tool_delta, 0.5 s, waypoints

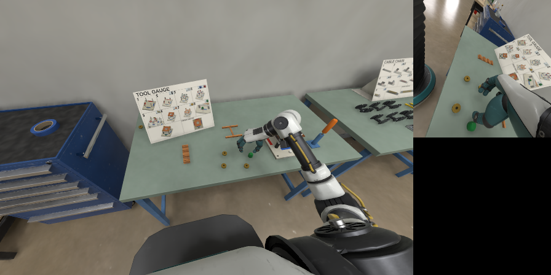R 201 538 397, 0 100 0, -98 0 19, 46, tips 15 17 124, 24 77 126, 7 78 126, -10 40 66, -21 39 60. Base. Head -12 48. Camera 1503, 0 75 66, 100 0 0

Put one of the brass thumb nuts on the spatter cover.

R489500506500501500501t500500500i500500500r500500500l500500500 B487509483
